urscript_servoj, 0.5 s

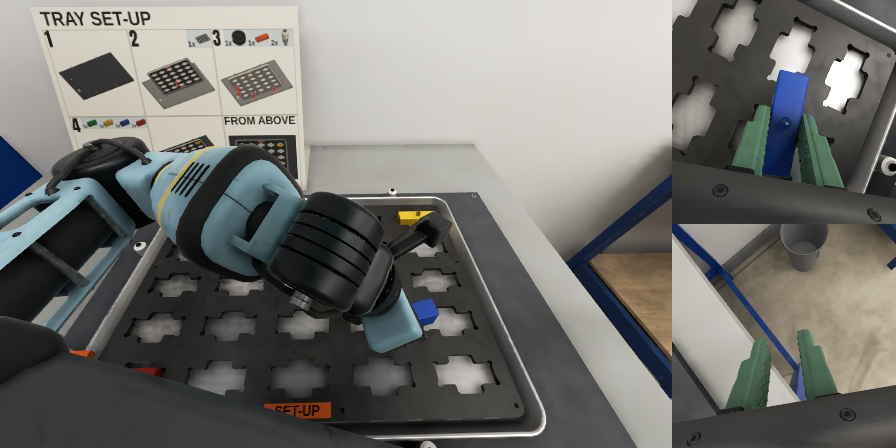R joints 25 73 25 125 -112 96 37, 437 -488 140, 48 -12 -87, -22 -98 1, 24. L joints 111 21 -81 132 -113 78 48, 353 -45 98, 23 -45 -86, -89 -45 -1, 25. Torso joints 406. Base. Camera 192 17 434, 66 15 -73, 22 -98 0
servoj([0.4357, 1.2762, 0.4375, 2.1770, -1.9516, 1.6744, 0.6408]) # right
rq_move(198) # right
servoj([1.9293, 0.3673, -1.4203, 2.3079, -1.9684, 1.3616, 0.8376]) # left
rq_move(198) # left
set_torso([0.406])
set_base([0.000, 0.000, 0.0000])

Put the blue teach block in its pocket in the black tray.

servoj([0.4382, 1.2776, 0.4389, 2.1779, -1.9486, 1.6753, 0.6417]) # right
servoj([1.9097, 0.0802, -1.4704, 2.1059, -1.9882, 1.2984, 0.7193]) # left
rq_move(214) # left
set_torso([0.404])
set_base([0.000, 0.000, 0.0001])
